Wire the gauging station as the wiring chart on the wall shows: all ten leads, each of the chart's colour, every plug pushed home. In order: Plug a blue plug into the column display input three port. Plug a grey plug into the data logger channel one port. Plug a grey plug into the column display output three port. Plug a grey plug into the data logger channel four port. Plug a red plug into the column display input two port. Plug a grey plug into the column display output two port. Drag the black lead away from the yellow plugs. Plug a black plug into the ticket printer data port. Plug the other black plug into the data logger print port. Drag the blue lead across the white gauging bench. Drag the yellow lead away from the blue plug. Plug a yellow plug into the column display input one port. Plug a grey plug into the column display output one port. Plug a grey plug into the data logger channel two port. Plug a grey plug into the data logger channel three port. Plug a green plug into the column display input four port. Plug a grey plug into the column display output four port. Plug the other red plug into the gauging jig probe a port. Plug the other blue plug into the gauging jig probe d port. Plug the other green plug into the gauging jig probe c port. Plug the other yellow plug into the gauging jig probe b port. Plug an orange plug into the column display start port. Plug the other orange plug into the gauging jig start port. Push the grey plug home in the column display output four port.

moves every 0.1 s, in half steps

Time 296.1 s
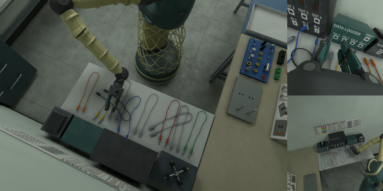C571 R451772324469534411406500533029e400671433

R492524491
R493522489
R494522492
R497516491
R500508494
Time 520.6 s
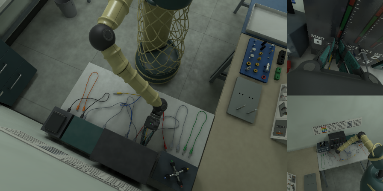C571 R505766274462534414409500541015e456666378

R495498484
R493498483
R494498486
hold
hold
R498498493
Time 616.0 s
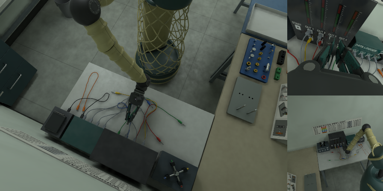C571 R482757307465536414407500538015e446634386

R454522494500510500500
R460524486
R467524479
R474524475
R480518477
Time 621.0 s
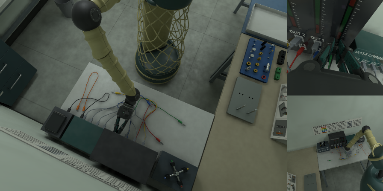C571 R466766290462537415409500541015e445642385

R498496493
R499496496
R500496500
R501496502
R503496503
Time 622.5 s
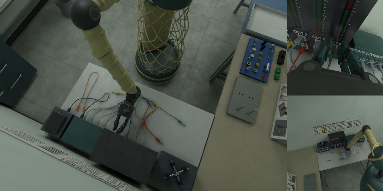C571 R468763294463536415409500540027e444639386

R520478529
hold
R501498502
hold
hold
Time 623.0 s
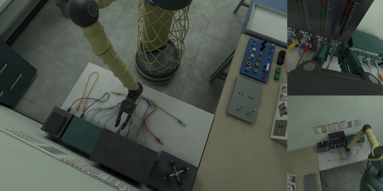C571 R470761297462536415409500541027e443637387

R525480508502490501500
R551460511504480499500
R565450512507474498500
R567452506507472498500e493454517
R564466497506472500500
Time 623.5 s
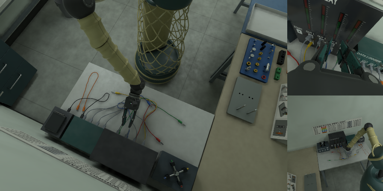C571 R482752299478540411403500524027e441629391

R558484487506472500500
R552498480506470500500
R548502479506470500500
R546504479508472500500
R548504479508472500500e509496497
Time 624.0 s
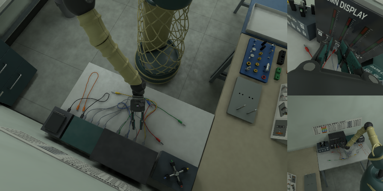C571 R496750295501546411400499498027e442626391

R550502480506470502500
R548502479506470502500
R546504479506470500500
R546504479506472500500
R544506480508472500500
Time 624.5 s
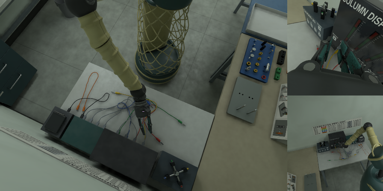C571 R509752289523551417404499472027e443628390

R545506482508472500500
R539512483506474500500e493528496
R536520484504476499500
R534534485504478501500
R529542486504480501500
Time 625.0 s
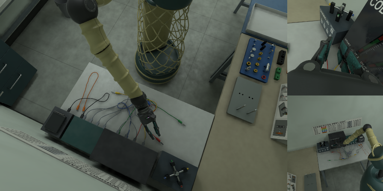C571 R520757284541556427413500451027e443636388

R526544485502480501500
R522542488502482501500
R517542491502486501500
R512540493500490500500
R507538498500494500500
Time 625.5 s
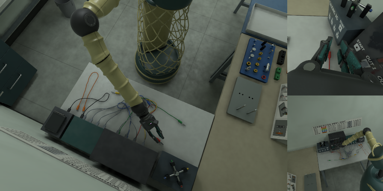C571 R525768281550558435421500439027e440654387

R504536499
R500532500
R499530502
R499526502
R501522502
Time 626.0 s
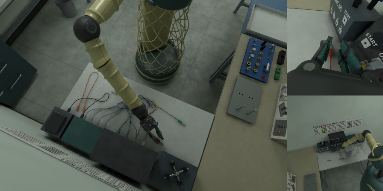C571 R526777280550558436421500438027e439664387

R502512501
hold
hold
hold
R501508502500498500500
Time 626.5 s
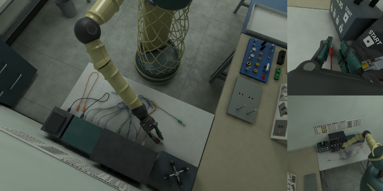C571 R526779280551557436421500438027e439665387

R504518501e500524500
R502524501500498500500
R504520501500496500500
R501516502
R503512503
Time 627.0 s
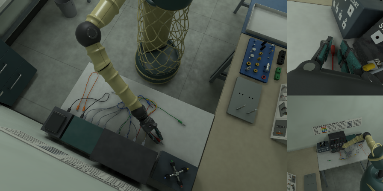C571 R526785281552558437423500436027e438672388

R504510501498498499500
R504510501
hold
hold
R499500502500500500480
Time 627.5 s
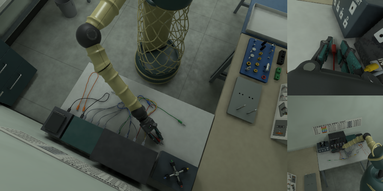C571 R526786281553557437424500436027e437676388

hold
hold
R502498501
hold
hold
R504484501
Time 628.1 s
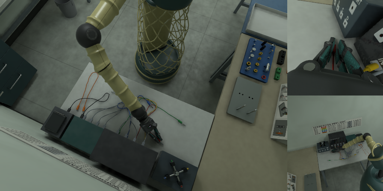C571 R526786281553557437424500436013e437676388

R508470500
R518462501500502500500e522444484
R532458506498504499500
R548458508496508499500
R557464511496510499500
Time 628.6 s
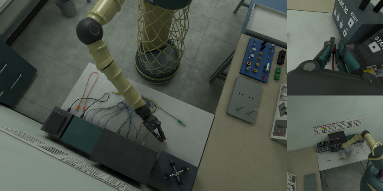C571 R533777282552556435422500438013e444663384

R563466507497516497500
R562476502497522497500e600434460
R559486497496528499500
R560492495496530501500
R560494495498530501500
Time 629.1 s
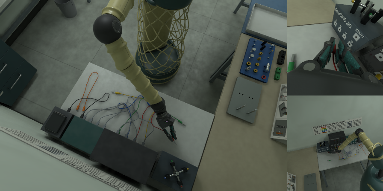C571 R548771282539552424411500455013e468648375

R562494496498530501500
R562494496496530499500
R562496496496530499500
R560498495496530499500
R555498492496530499500
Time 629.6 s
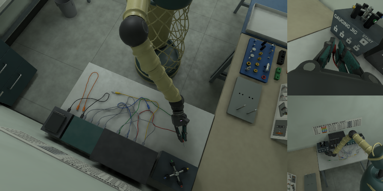C571 R563770280517549415402500480013e494645370

R548502486496530501500e594514495
R543508482496530501500
R539512483498530499500
R537512482498530499500
R535512481498528499500
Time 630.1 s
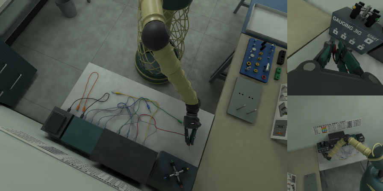C571 R574772275494547412400500507013e516651370

R534514483498526499500
R532512485498524499500
R529510486498522501500
R522510484498520501500
R517512480498518499500
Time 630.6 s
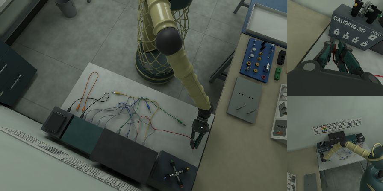C571 R581775271474545415404499528013e530662371

R508512475498516499500
R502512473500516500500
R497510474500514500500
R499506477498510499500
R496504480498506499500
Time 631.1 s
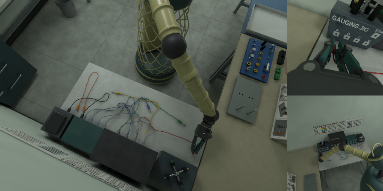C571 R582778264463545419409500541013e537673373

R495502482
R496502486
R497500491
R495498490
R495498490
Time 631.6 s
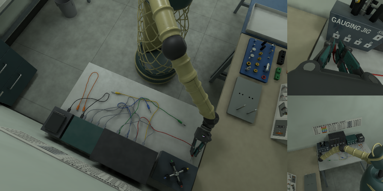C571 R580778260462545419409500542013e538676374

hold
hold
hold
hold
R501498496500506500500
R500498494502510499500
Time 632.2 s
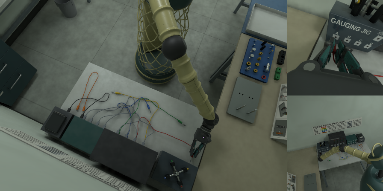C571 R580778259461545419410500544013e538677374

R500500492502514499500
R499498491500514500500
R500498494500510500500
R499498498500506500500
R498500499
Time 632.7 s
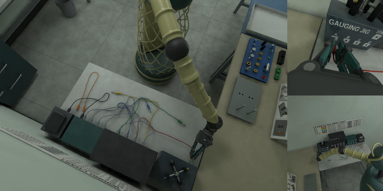C571 R580778257454546424415500552013e542683376

hold
hold
R502498501
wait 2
R500498500
R499498498
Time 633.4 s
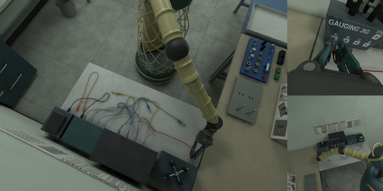C571 R579778257453546424415500552013e542683376

R497498495
R496500493
R498500493
hold
R500498500
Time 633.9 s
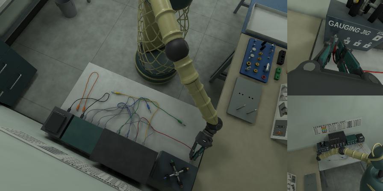C571 R579778255453546425415500553013e543685376

hold
hold
hold
R497498495
R495498490
R494500486
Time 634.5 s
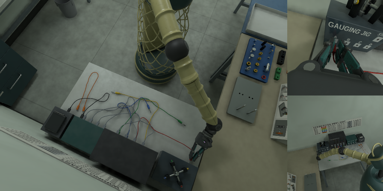C571 R578778254454546424415500552013e543685377

R494500486
R491500487
R491498483
R489500482
R489498482
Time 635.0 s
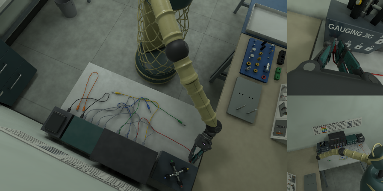C571 R577778251454547425415500552013e544688378

R488498478
R487498475
R484498476
hold
hold
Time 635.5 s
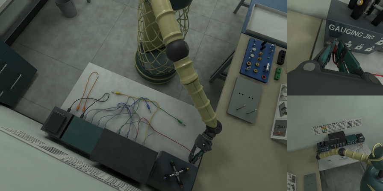C571 R577778251454548425415499552013e544690378

R488498486
R492498493
R494498498
R498498501498502501514
R498498501498502501510
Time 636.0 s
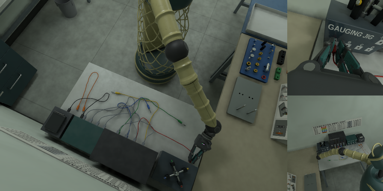C571 R577778251454547425415500552021e543688377

hold
hold
R504498501
R502498501497496503500
R500498500493492504500
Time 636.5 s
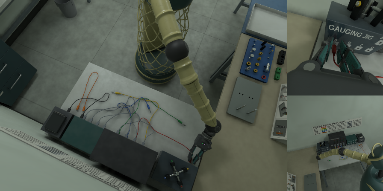C571 R577778251454544423414500551023e543688377

R496500501490490505500
R496500501488488505500
R498500499490488505500
R500500500492492506500
R502500501494496505500
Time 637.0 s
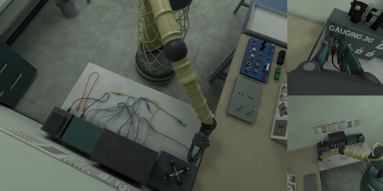C571 R577778251460535415410500543023e541686376

R502500501498498501500
hold
hold
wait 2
R499498502500500500484
hold
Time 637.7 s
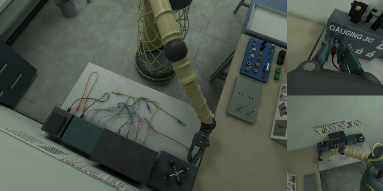C571 R577778251460534415409500542021e541685376

hold
R500500500
R499500498
R498500493
R495500488
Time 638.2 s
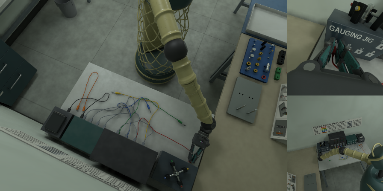C571 R577778251460535415409500542013e541686376

R492500485
R491498481
R491500481
R493500483
hold
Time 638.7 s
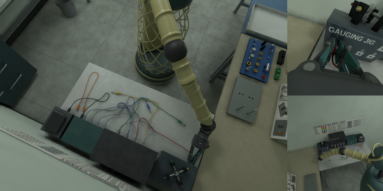C571 R576778249460535415409500542013e542688377

hold
hold
R497498495
R499500498
R499498502
R501498504
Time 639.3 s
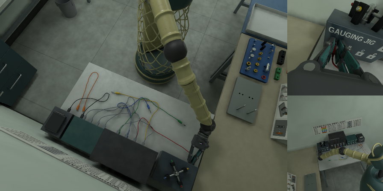C571 R576778249461535415409500542013e541687376

R503498505
hold
hold
R501498504500500500515
R501498504500500500514
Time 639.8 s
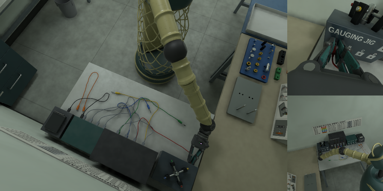C571 R576778249461534415409500542014e541687376

hold
hold
R504498507
R509490517e505476497
R512482529
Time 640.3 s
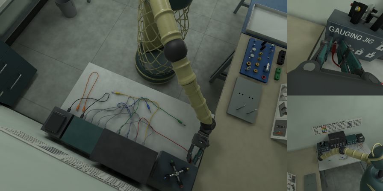C571 R576777251461534415409500542027e541684376

R513476540
R508482534
R504488516
hold
hold
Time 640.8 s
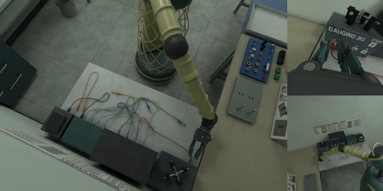C571 R578774257461534415409500542027e540676374

hold
hold
R489486524500494500500
R475474549500488500500
R459464565500484500500
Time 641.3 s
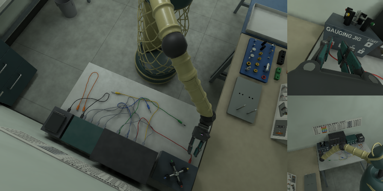C571 R576771262464534413407500538027e535667373

R451466571500482500500
R447472570500480500500
R446482567502480501500e432428496
R442492568502478501500
R439498569500476500500
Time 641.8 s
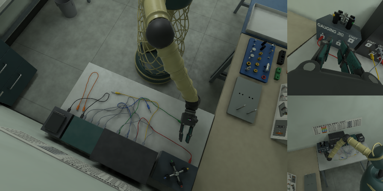C571 R562765280482534408402500519027e516645370

R437502571500474500500e428460503
R439502569500474500500
R441502570500474500500
R441500570500474500500e422474510
R439500571500474500500
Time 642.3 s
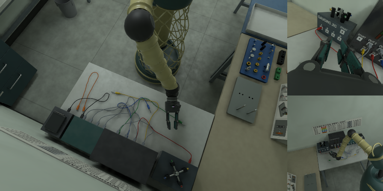C571 R546765299504534406400500496027e496636372

R441500570500474500500
R442500566500474500500e390496519
R443502564500476500500e360516528
R443506562500480500500e362526533
R446510559500484500500
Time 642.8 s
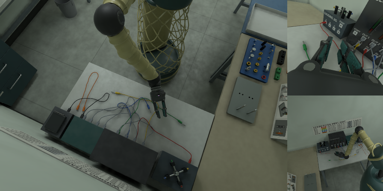C571 R530766316524535409403500475027e465637378

R455510553500488500500
R458512550500490500500
R461512547500492500500
R459514544500494500500e462510516
R462514541501494498500
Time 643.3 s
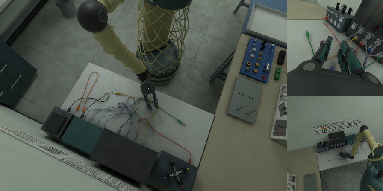C571 R518769329531535412406500467027e451639383

R469514534500494500500
R477516528500496500500e481514507
R483520522498496499500
R490524512
R496528507
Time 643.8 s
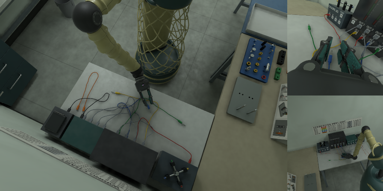C571 R512774336535534413407500463027e445643385

R499526504
R499522502
hold
R502502501
hold
hold
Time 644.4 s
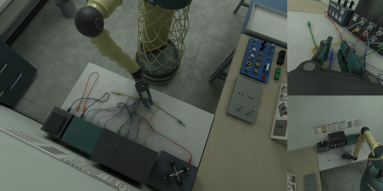C571 R511779336535534413407500463027e446648384

R502510501
R502520501e513514491
R500524500
R502520501
R501518502
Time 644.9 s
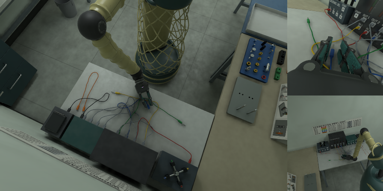C571 R511784336535534413407500463027e448651382

R502514501
R502510501
R502510501
hold
hold
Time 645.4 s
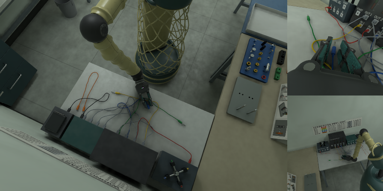C571 R512786336535534413407500463027e449654381

R500500500502500501481
hold
R500500500500500500500
hold
hold
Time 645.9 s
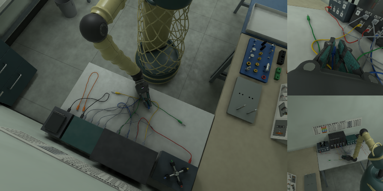C571 R512787336535534413407500463013e449654382

hold
hold
R503486497
R504472493
R510466486
R517466478500502500500e513472498
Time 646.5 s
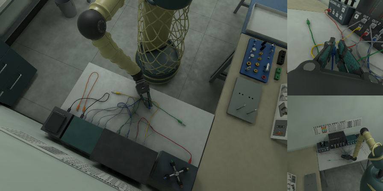C571 R513781334535534413407500463013e448650382

R529468465498504499500
R536474457498504499500
R539480455500506500500
R538484457500508500500
R540488458498512499500e546498481
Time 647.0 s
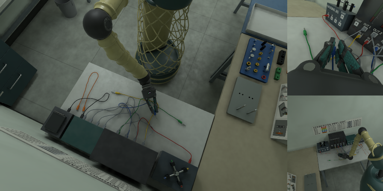C571 R522776322530533411405500468013e456646380

R544494459500514500500
R546496458499516502500
R546494460499516502500
R544492459500516500500
R542494458500516500500e555506483
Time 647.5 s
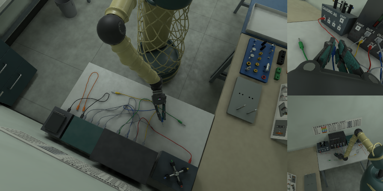C571 R534774311517533407402500482013e469648375

R538498457500520500500
R536498457500522500500
R531500461500522500500
R527500466500522500500
R522500469500520500500e547512491
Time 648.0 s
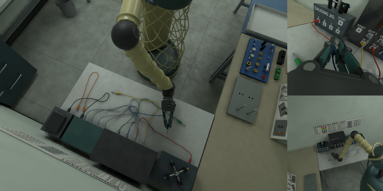C571 R542774300498533406400500502013e483651371

R520500470500518500500
R520500475500514500500
R517500478500514500500
R515498479500514500500
R512500481500512500500
